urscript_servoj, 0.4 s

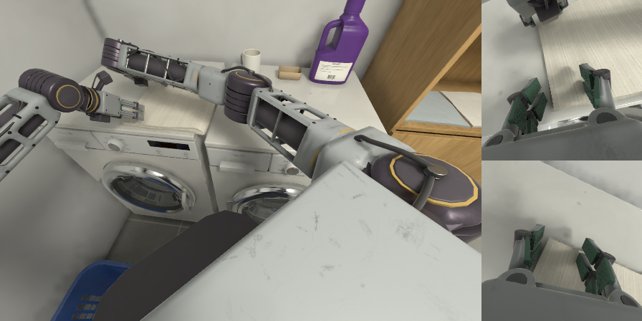R joints 82 12 -74 47 28 -79 73, 883 -211 40, 59 -45 -67, -60 -80 0, 69. L joints 75 23 -70 84 64 -59 14, 726 -61 40, 49 -49 -73, -70 -71 0, 70. Torso joints 191. Camera 88 -46 421, 50 -38 -78, -61 -79 0
servoj([1.4235, 0.2078, -1.2832, 0.8176, 0.4888, -1.3703, 1.2684]) # right
rq_move(99) # right
servoj([1.3035, 0.3936, -1.2214, 1.4620, 1.1181, -1.0344, 0.2425]) # left
rq_move(95) # left
set_torso([0.191])

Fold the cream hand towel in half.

servoj([1.4195, 0.2123, -1.2833, 0.8262, 0.4867, -1.3719, 1.2717]) # right
servoj([1.2991, 0.3951, -1.2227, 1.4634, 1.1152, -1.0309, 0.2426]) # left
